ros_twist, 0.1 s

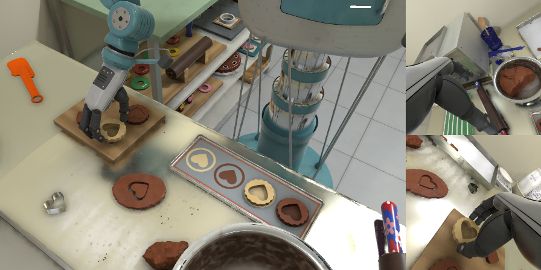R 360 -405 50, 1 0 -100, 89 -45 1, 52, tips 15 12 124, 21 80 125, 4 78 125. L 512 38 407, 0 0 -100, -100 0 0, 96, tips 15 12 123, 21 -106 124, 4 -106 125. Base. Camera 848 -120 640, -65 -12 -75, -21 98 3

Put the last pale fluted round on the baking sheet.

right_twist: {linear: {x: 0.011, y: 0.131, z: 0.035}, angular: {x: -0.07, y: 0.02, z: 0.20}}
right_gripper: {position: 0.037}
right_thumb: {thumb_x: 0.000, thumb_y: 0.000, thumb_z: 0.000}
right_index: {index_x: 0.000, index_y: 0.000, index_z: 0.000}
right_middle: {middle_x: 0.000, middle_y: -0.011, middle_z: -0.003}
left_twist: {linear: {x: 0.000, y: 0.000, z: 0.000}, angular: {x: 0.00, y: 0.00, z: 0.00}}
left_gripper: {position: 0.096}
left_thumb: {thumb_x: 0.000, thumb_y: 0.000, thumb_z: 0.000}
left_index: {index_x: 0.000, index_y: 0.000, index_z: 0.000}
left_middle: {middle_x: 0.000, middle_y: 0.000, middle_z: 0.000}
cmd_vel: {linear: {x: 0.000, y: 0.000}, angular: {z: 0.00}}
